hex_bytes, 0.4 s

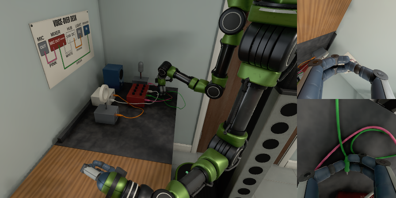R 110 689 1135, 3 99 -13, 24 -13 -96, 6, tips 0 -11 127, 12 11 131, -12 12 131. L -163 462 342, -73 20 65, -54 -75 -37, 0, tips 0 4 129, 12 -2 130, -12 -3 130. Base. Camera 688, 1 54 84, 100 -2 0

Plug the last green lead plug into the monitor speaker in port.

7FA8107A9800800800FFF800800800800800800800800800800800800800800800FFF800800800800800800800800800800800800
